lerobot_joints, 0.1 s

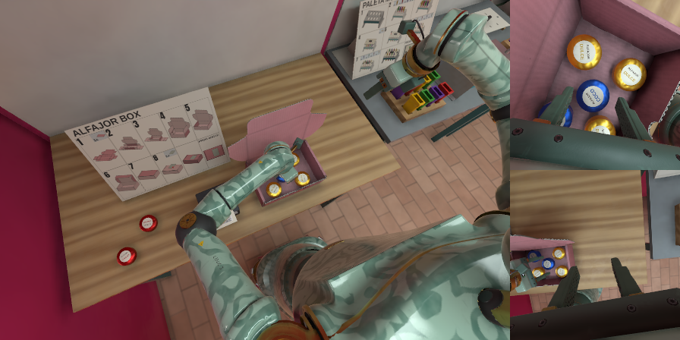R joints 81 51 -53 114 131 -137 102, 471 -253 1141, 26 3 -97, 11 -99 -1, 50. L joints 63 21 -84 94 84 -82 18, 435 -2 857, 7 -29 -96, -98 -22 0, 66. Torso joints 369. Base. Camera 212 239 1636, 32 -17 -93, -39 -92 3
{"right_j1.pos": 80.8, "right_j2.pos": 51.0, "right_j3.pos": -53.0, "right_j4.pos": 114.4, "right_j5.pos": 131.2, "right_j6.pos": -137.2, "right_j7.pos": 101.8, "right_grip.pos": 45, "left_j1.pos": 63.1, "left_j2.pos": 20.5, "left_j3.pos": -84.0, "left_j4.pos": 93.8, "left_j5.pos": 84.3, "left_j6.pos": -81.9, "left_j7.pos": 18.3, "left_grip.pos": 60, "t1.pos": 369.2, "forward.pos": 0.0, "left.pos": 0.0, "turn_left.pos": 0.0}

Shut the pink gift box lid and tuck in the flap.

{"right_j1.pos": 74.0, "right_j2.pos": 49.5, "right_j3.pos": -45.7, "right_j4.pos": 115.1, "right_j5.pos": 124.2, "right_j6.pos": -134.3, "right_j7.pos": 90.0, "right_grip.pos": 45, "left_j1.pos": 68.4, "left_j2.pos": 22.1, "left_j3.pos": -83.0, "left_j4.pos": 99.8, "left_j5.pos": 90.7, "left_j6.pos": -87.4, "left_j7.pos": 23.9, "left_grip.pos": 63, "t1.pos": 369.2, "forward.pos": 0.0, "left.pos": -0.2, "turn_left.pos": 0.0}
